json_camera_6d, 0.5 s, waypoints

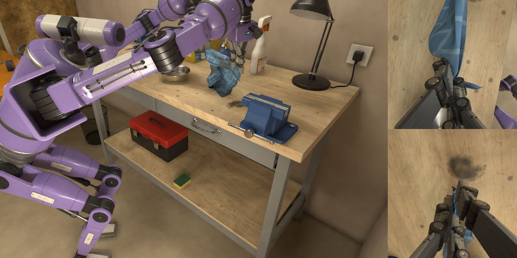R 172 -242 998, 6 78 63, -91 29 -28, 1. L 41 -314 1108, 20 93 32, -36 37 -86, 0. Camera 1397, 0 -84 -55
{"right": {"position": [0.172, -0.242, 0.998], "rotation": [0.404, 0.557, -0.726, -0.913, 0.293, -0.283], "gripper": 0.001}, "left": {"position": [0.041, -0.314, 1.108], "rotation": [0.914, -0.055, -0.402, -0.356, 0.369, -0.858], "gripper": 0.000}}

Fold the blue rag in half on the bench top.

{"right": {"position": [0.202, -0.239, 1.048], "rotation": [0.406, 0.569, -0.715, -0.904, 0.362, -0.226], "gripper": 0.005}, "left": {"position": [0.070, -0.311, 1.158], "rotation": [0.913, -0.057, -0.403, -0.355, 0.372, -0.857], "gripper": 0.000}}
